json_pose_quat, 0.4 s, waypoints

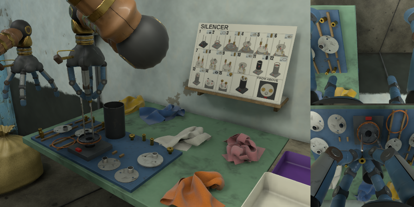R 520 -22 247, 0 0 -100, 71 71 0, 10, tips 0 -15 178, 14 0 179, 0 15 179, -15 -1 179. L 510 379 172, 0 0 -100, -71 71 0, 195, tips 0 110 179, 110 0 179, 0 -110 179, -110 0 179. Base. Camera -64 -776 540, 74 58 -33, 61 -79 0
{"right": {"position": [0.520, -0.022, 0.247], "rotation": [0.000, 0.382, 0.924, 0.001], "gripper": 0.010, "thumb": [0.000, -0.015, 0.178], "index": [0.014, 0.000, 0.179], "middle": [0.000, 0.015, 0.179], "ring": [-0.015, -0.001, 0.179]}, "left": {"position": [0.510, 0.379, 0.172], "rotation": [0.001, 0.383, -0.924, 0.002], "gripper": 0.195, "thumb": [0.000, 0.110, 0.179], "index": [0.110, 0.000, 0.179], "middle": [0.000, -0.110, 0.179], "ring": [-0.110, 0.000, 0.179]}, "base": [0.000, 0.000, 0.000]}

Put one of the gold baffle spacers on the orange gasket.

{"right": {"position": [0.520, -0.023, 0.196], "rotation": [-0.018, 0.382, 0.923, 0.041], "gripper": 0.000, "thumb": [0.000, -0.009, 0.175], "index": [0.005, -0.001, 0.174], "middle": [0.000, 0.006, 0.173], "ring": [-0.006, 0.000, 0.173]}, "left": {"position": [0.510, 0.380, 0.171]}}
